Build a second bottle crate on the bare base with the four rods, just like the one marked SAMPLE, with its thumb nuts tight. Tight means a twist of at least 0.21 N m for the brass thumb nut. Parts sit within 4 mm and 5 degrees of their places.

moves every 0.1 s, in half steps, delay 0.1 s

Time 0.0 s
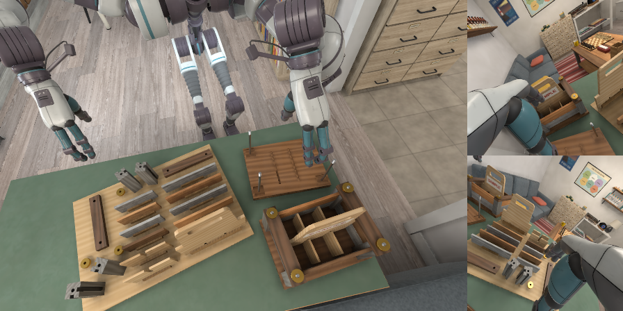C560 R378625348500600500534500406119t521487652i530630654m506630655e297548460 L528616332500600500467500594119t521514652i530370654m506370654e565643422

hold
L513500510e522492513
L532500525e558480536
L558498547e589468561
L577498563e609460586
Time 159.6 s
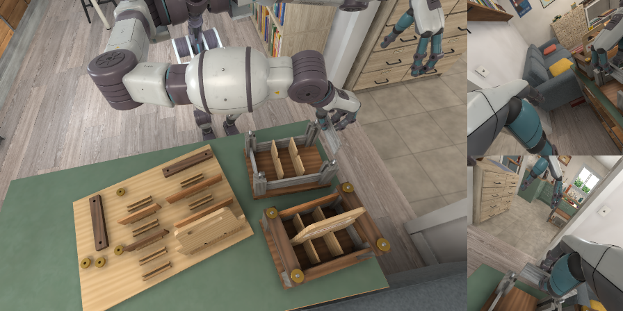C560 R558638357503600500599497512003t521546653i534570655m509571654e419591363 L616618403500600500466500594119t521514652i530370654m506370654e618629521

R497526501502498501500e498506499
R499540502
R500544500
R500538500
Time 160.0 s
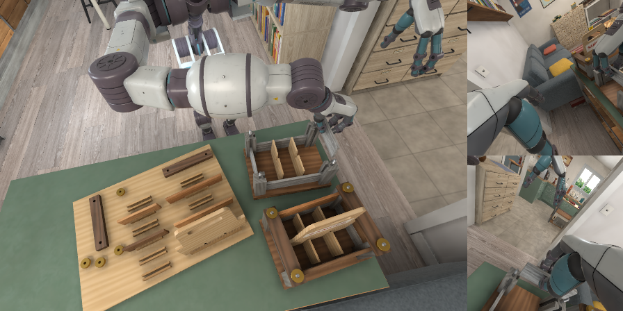C560 R558643357503600501599497513003t521546653i534570655m509571654e419593363 L616618403500600500466500594119t521514652i530370654m506370654e618629521

R500528500
R500520500
R500510500
hold
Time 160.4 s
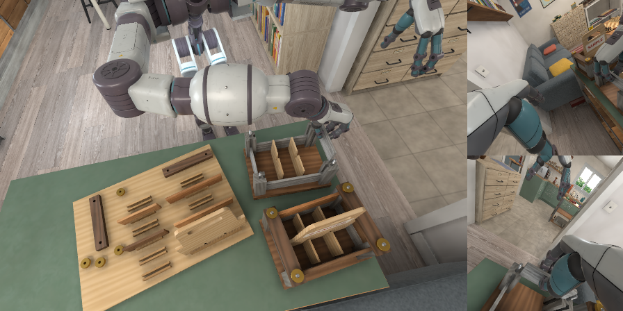C560 R558650357503600501599497513003t521546653i534570655m509571654e419597362 L616618403500600500466500594119t521514652i530370654m506370654e618629521

hold
R501522498
R501544498e505518499
R501560498502500501500e503522499
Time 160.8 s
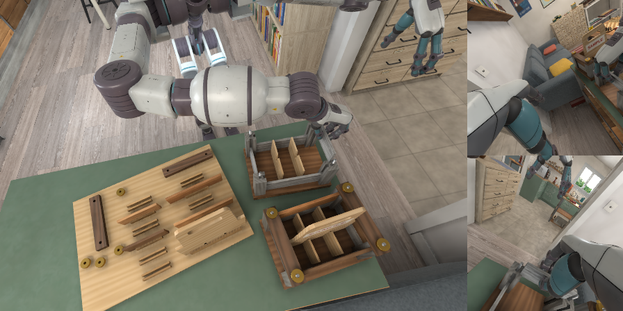C560 R558652357503600501599497513003t521546653i534570655m509571654e419598362 L616618403500600500466500594119t521514652i530370654m506370654e618629521

R501560498
R500564500
R497562501
R499554502e503526499
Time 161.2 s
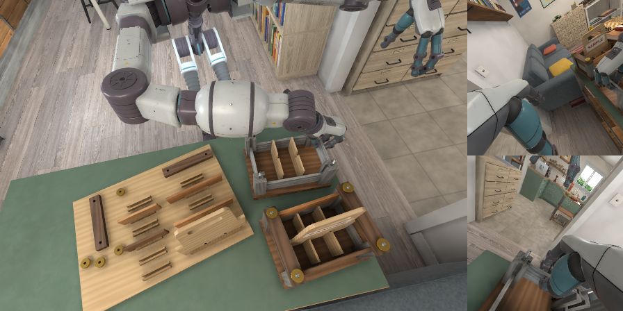C560 R558665357502600502599498513003t521546653i534570655m509571654e420605362 L616618403500600500466500594119t521514652i530370654m506370654e618629521

R500546500e500520500
R500532500e500516500
R500522500e500512500
R500510500e500504500
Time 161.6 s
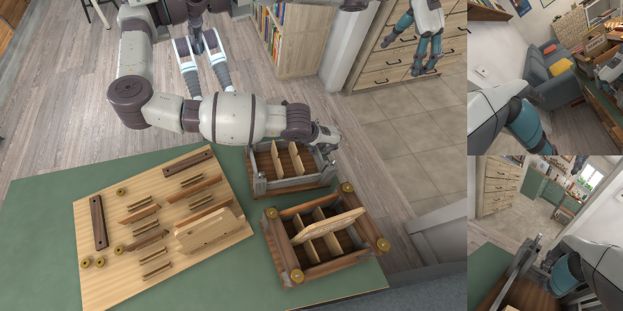C560 R558675357502600502599498513003t522546653i534570655m509571654e420610362 L616618403500600500466500594119t521514652i530370654m506370654e618629521

R499504502
hold
hold
R500500500t502515495i499491496m499492496
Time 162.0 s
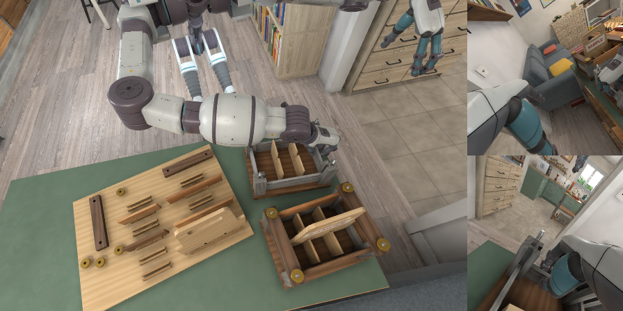C560 R558677357502600502599498513004t521546653i534570655m508571654e420610362 L616618403500600500466500594119t521514652i530370654m506370654e618629521

R500498500t501505499i500497499m500497499
Rt500499500i500501500m500501500
hold
Ri499501500m500501500
Rt500500499i500501500m500501500
Rt500498500i500503500m500503500
Rt500493500i500508500m500507500
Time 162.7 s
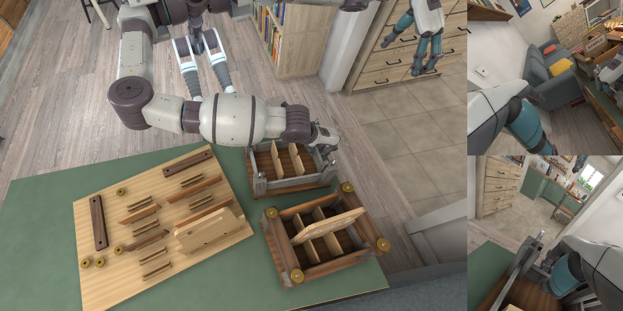C560 R558676357502600502599498513008t521544653i534572655m509573654e420610362 L616618403500600500466500594119t521514652i530370654m506370654e618629521

Ri500506500m500506500
Rt500496500m500503500
R500492500
R500470500m500499500
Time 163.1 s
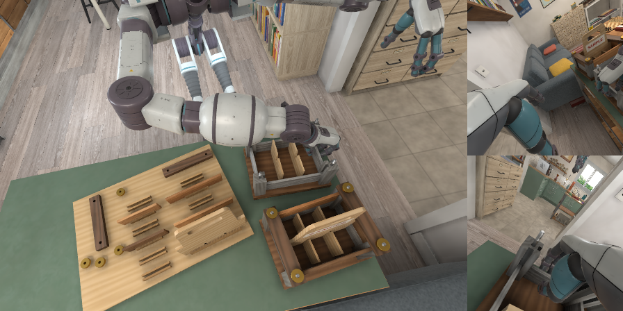C560 R558676357502600502599498513020t521538653i534578655m509579654e420610362 L616618403500600500466500594119t521514652i530370654m506370654e618629521

R500440500i500499499
R500410500e497450501
R487396495500506500500e484436500
R449408484500520500500e439432497
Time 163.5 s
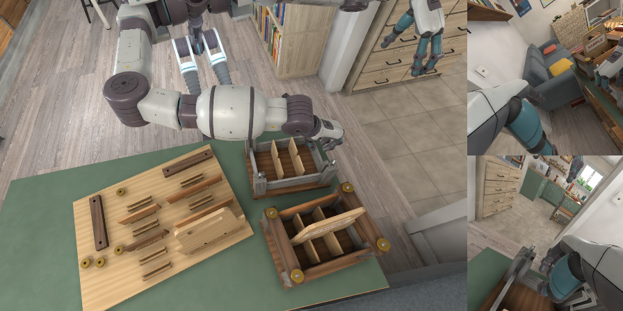C560 R558664357502600502599497513019t521538653i534578654m509578654e419604362 L616618403500600500466500594119t521514652i530370654m506370654e618629521

R410434476500532500500e403434497
R388456470500540500500e383436502
R380470468501542503500e382444508
R380480468501544503500e384458513
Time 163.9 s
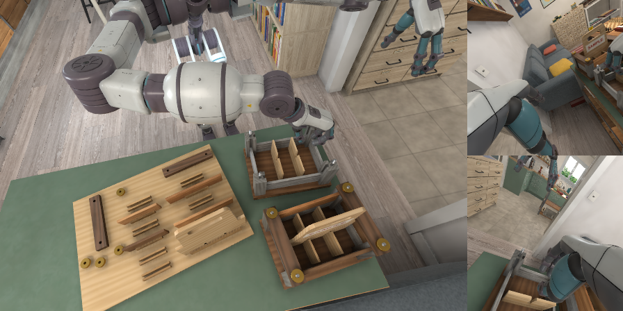C560 R541649352503600500600497491019t521538653i534577654m509578654e401590362 L616618403500600500466500594119t521514652i530370654m506370654e618629521

R382486469501544503500e389464519
R380488468501544503500e394468524
R380492468501544503500e399476527
R385496468501542503500e408486527
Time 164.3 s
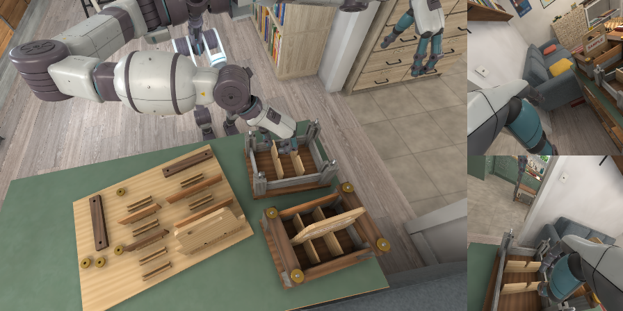C560 R515645346502600500591498459019t521538653i534577654m509578654e376581366 L616618403500600500466500594119t521514652i530370654m506370654e618629521

R388504470501540503500e414494529
R393512470501536503500e416502530
R397518470500534504500e426506529
R403522472500532504500e434514526
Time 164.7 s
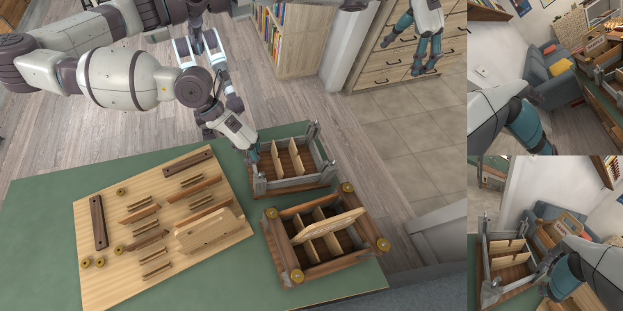C560 R490645339502600500574498433019t521538653i534577654m509578654e355580373 L616618403500600500466500594119t521514652i530370654m506370654e618629521

R408530475501528503500e438516527
R415536476501524503500
R421540477501522503500
R426546480501520503500
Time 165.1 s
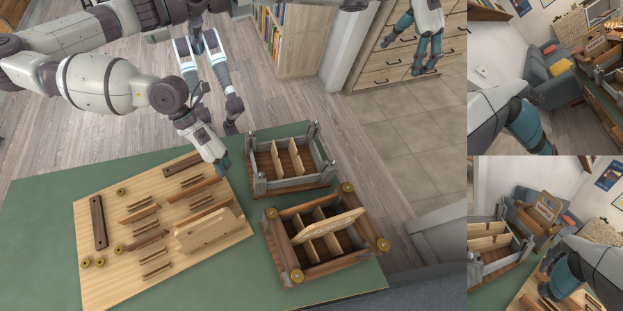C560 R470651333502600500558499419019t521538653i534577654m509578654e341584379 L616618403500600500466500594119t521514652i530370654m506370654e618629521

R432548481501518503500e460522521
R438548483499514502500e465516521
R448548486499512502500
R459544488499508502500
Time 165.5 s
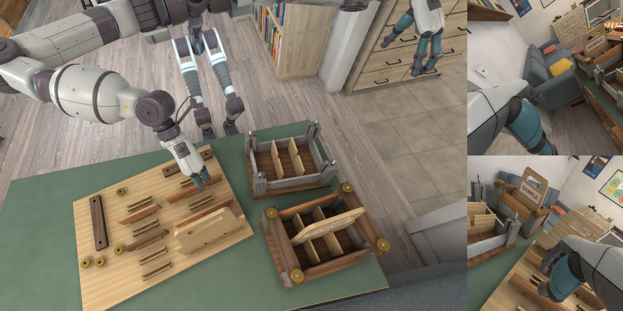C560 R455662329501600500547500412019t521538653i534577654m509578654e331589384 L616618403500600500466500594119t521514652i530370654m506370654e618629521

R470534492499506502500
R483518497
R496504500500500500500
hold
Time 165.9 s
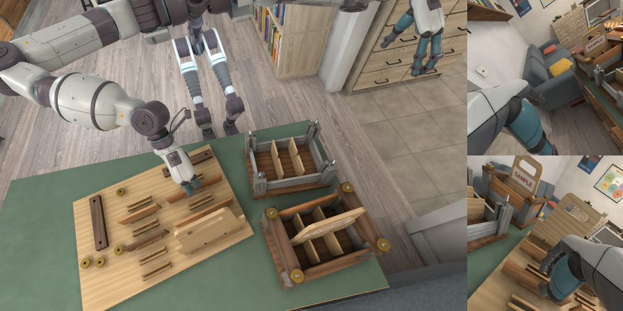C560 R448669328500600499542499409019t521538653i534577654m509578654e327593386 L616618403500600500466500594119t521514652i530370654m506370654e618629520

hold
R502506497502500501500e506490497 Le498488511
R501514494
R502528497
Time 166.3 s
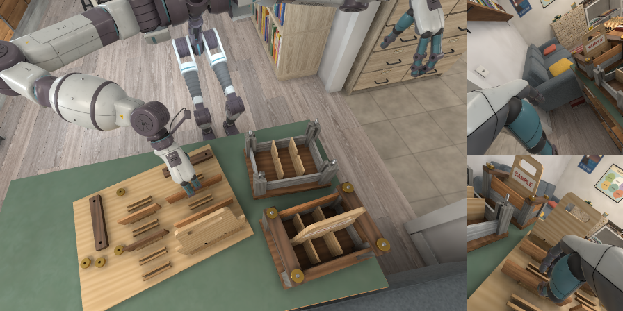C560 R448669327500600500543500409019t521538653i534577654m509578654e328593386 L616618403500600500466500594119t521514652i530370654m506370654e618629521

R500542500t500502500m500499500
R501542498t500505500i500497500m500495500
R500538500
R500522500t500504500i500496500m500495500
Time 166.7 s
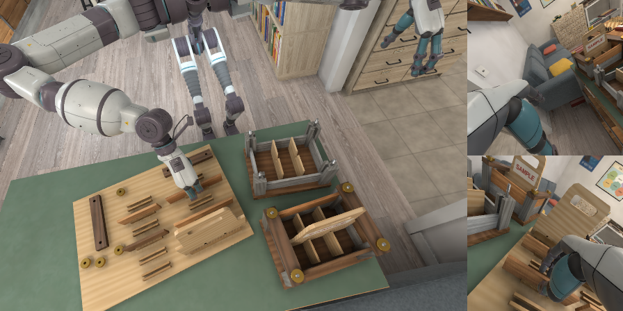C560 R448677327500600501542501409017t521540653i534577654m509577654e329596384 L616618403500600500466500594119t521514652i530370654m506370654e618628522

Rt500504500i500496500m500495500
Rt500504500i500496500m500495500
Rt500504500i500496500m500495500
Rt500499500i500496501m500500499
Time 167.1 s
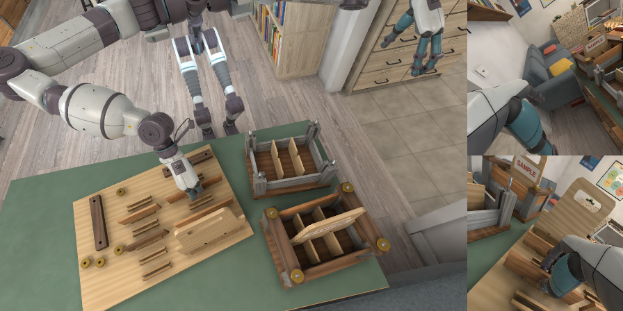C560 R448680327500600500543500410007t521544654i534572654m509571655e329597384 L616618403500600500466500594119t521514652i530370654m506370654e618628522

R500496500i500498500m500501499
R500476500t501510497i499498499m500495498e499482502
R500454500t502519494i498495497m499491497
R502442501t502524491i498492496m499489495
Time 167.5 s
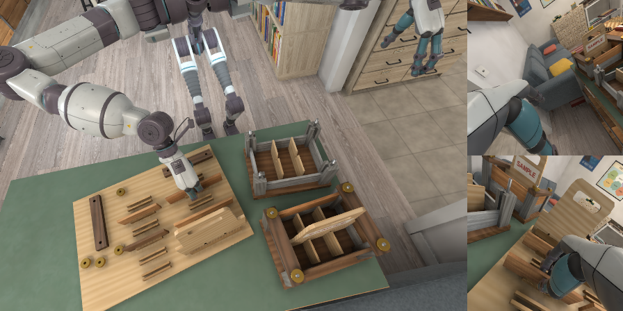C560 R448678327500600500543500410007t521543654i534570655m509570654e329596384 L616618403500600500466500594119t521514652i530370654m506370654e618628521

R500444500t502522492i498491496m499489495
R498466499
hold
hold
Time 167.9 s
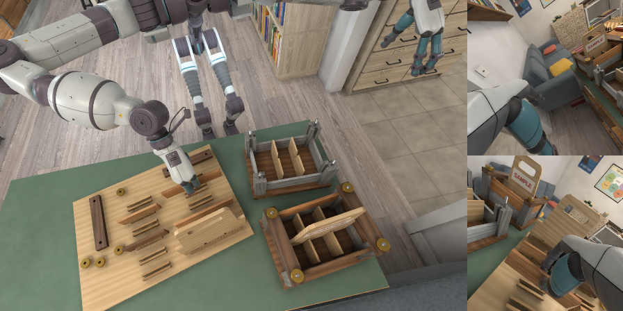C560 R448667327500600500543500410003t522546653i533571654m509569654e328592386 L616618403500600500466500594119t521514652i530370654m506370654e618628521

hold
R519480511500502500500
R542458524497506501500e531470483
R565438535496508502500e553454473
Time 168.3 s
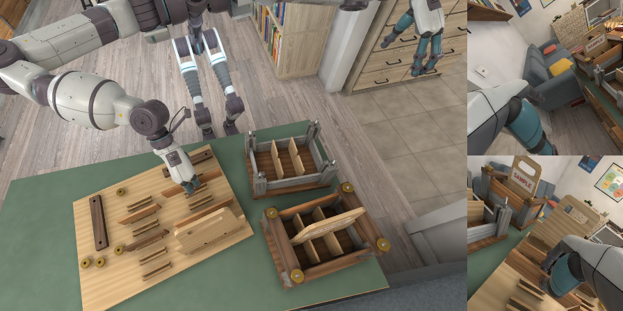C560 R449666328500600500542500409003t522546653i533571654m509569654e329592385 L616618403500600500466500594119t521514652i530370654m506370654e618629521

R583424544496508502500e568452466
R592418549498508503500e581446464
R594420550498508503500e589440466
R594422550496508502500e598438471
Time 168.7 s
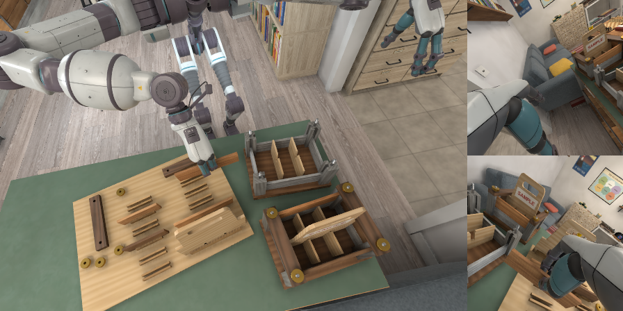C560 R466650336499600498536498407003t522546653i533571654m509569654e343581378 L616618403500600500466500594119t521514652i530370654m506370654e618628521

R594420550497508501500e598436478
R595420551499506502500t501520493m499489495e601434485
R595422551499506502500e603460481
R595424551497506501500e605474482
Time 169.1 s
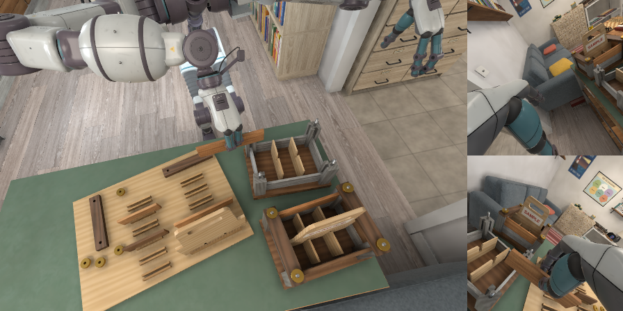C560 R486633347497600496531497405003t522546653i533571654m509569654e364567373 L616618403500600500466500594119t521514652i530370654m506370654e618628521

R594430550497506501500
R594438550498506503500
R593454551498506503500e612458507
R589484549497506501500e606470508
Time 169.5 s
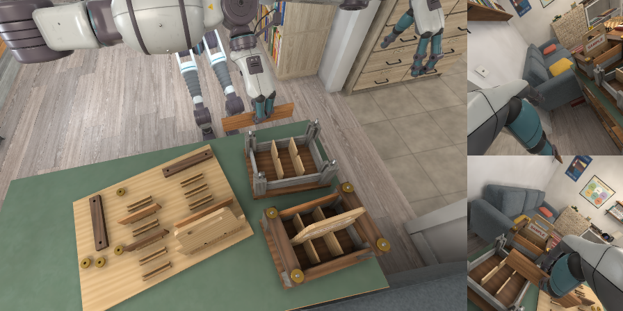C560 R507617358496600495526496404003t522546653i533570654m509569654e387560371 L616618403500600500466500594119t521514652i530370654m506370654e618628521

R581512544497506501500e596488505
R561542531e577510498
R539562520e552524493
R520568509498502499500e533526491
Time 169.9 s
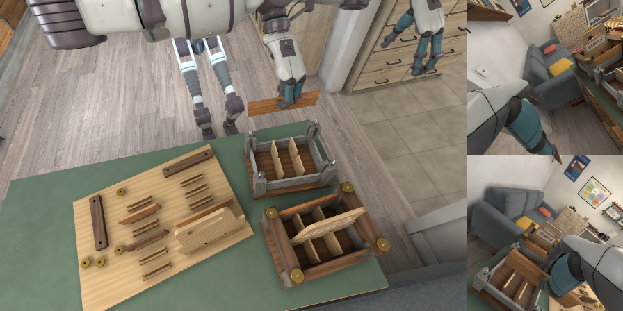C560 R524619367494600494522495403003t522546653i533570654m509569654e408557372 L616618404500600500466500594119t521514652i530370654m506370654e618628521

R510566506e519526490
R504558505e512526491
R502548504e508526491
R502526501e503514495
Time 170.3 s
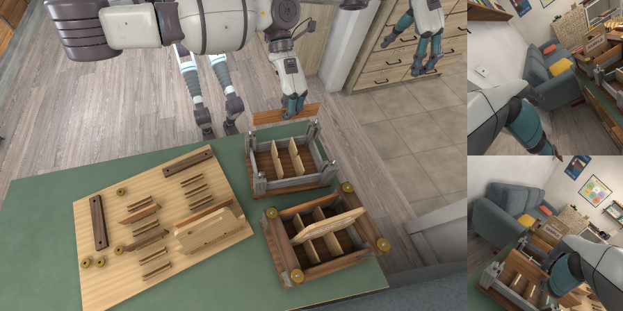C560 R527633369494600493521494402003t522546653i533570654m509569654e414563370 L616618403500600500466500594119t521514652i530370654m506370654e618628521

hold
hold
hold
R497504501t500520493i499491497m499489494
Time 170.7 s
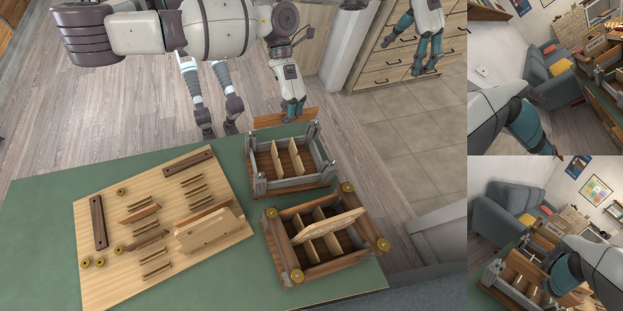C560 R528637369495600493521494403003t522546653i533570654m509569654e414564370 L616618403500600500466500594119t521514652i530370654m506370654e618628521

R497512501
R499526502
R500540500
R500544500e507516495
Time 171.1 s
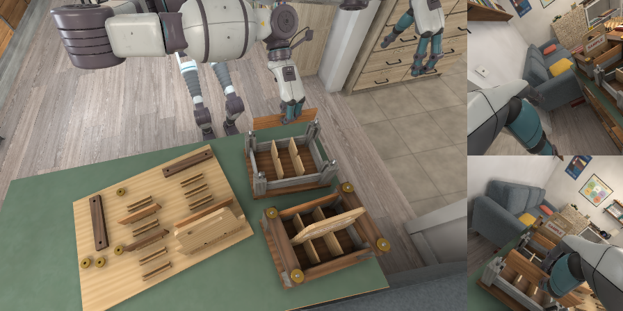C560 R527639369495600493521494403003t522546653i533570654m509569654e415566369 L616618403500600500466500594119t521514652i530370654m506370654e618628521

R500538500
R500526500
R499522502
hold
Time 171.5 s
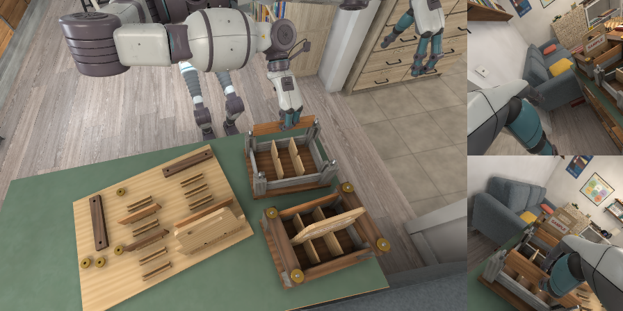C560 R527648369495600493521494403003t522546653i534570654m509569654e416570368 L616618403500600500466500594119t521514652i530370654m506370654e618628521

R500504500
hold
hold
R498492499502500497500
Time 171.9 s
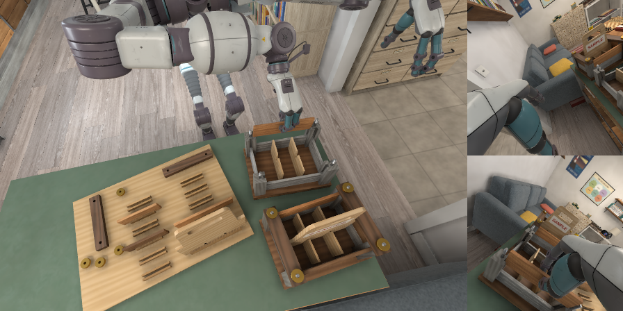C560 R527649369495600493521494403003t522546653i534570654m509569654e416571368 L616618403500600500466500594119t521514652i530370654m506370654e618628521

R499486497502502492500
hold
R498500499
hold
